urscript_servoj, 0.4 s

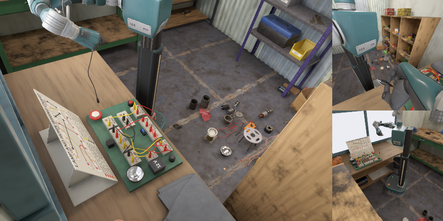R joints 82 45 -73 106 -43 96 150, 335 -82 1123, -54 -20 -82, -35 94 0, 0, tips 18 35 106, 19 56 108, 7 45 63, -10 43 56, -22 42 51. Torso joints 736. Base. Camera 1112 546 1791, -64 -19 -74, -43 89 14
servoj([1.4376, 0.7933, -1.2828, 1.8571, -0.7430, 1.6833, 2.6187])
rq_move(254)
set_thumb([0.018, 0.035, 0.106])
set_index([0.019, 0.056, 0.108])
set_middle([0.007, 0.045, 0.063])
set_ring([-0.010, 0.043, 0.056])
set_little([-0.022, 0.042, 0.051])
set_torso([0.736])
set_base([0.000, 0.000, 0.0000])

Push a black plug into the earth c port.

servoj([1.4462, 0.7293, -1.2806, 1.8296, -0.7850, 1.6401, 2.6109])
set_thumb([0.019, 0.043, 0.102])
set_index([0.020, 0.048, 0.104])
set_little([-0.021, 0.041, 0.052])
set_base([0.000, 0.000, -0.0003])
